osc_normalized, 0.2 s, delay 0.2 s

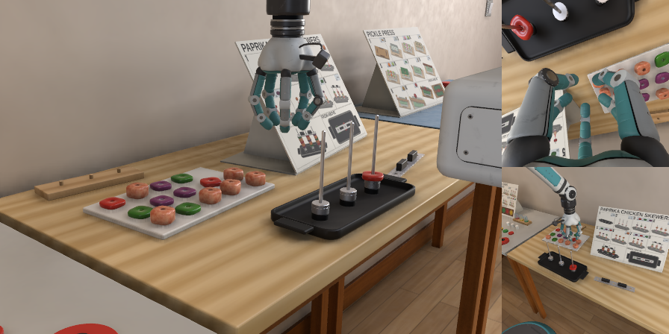R 572 -151 136, 0 0 -100, 96 27 0, 46, tips 0 -31 146, 30 -9 147, 18 26 147, -18 25 147, -30 -10 147. Base. Camera 17 628 334, 61 -74 -29, -77 -63 0

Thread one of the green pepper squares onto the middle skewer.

[0.245, 0.137, -0.102, -0.004, 0.003, 0.113, 0.41, 0.000, 0.000, 0.000, 0.000, 0.000, 0.000, 0.000, 0.000, 0.000, 0.000, 0.000, 0.000, 0.000, 0.000, 0.000, 0.000, 0.000, 0.000]
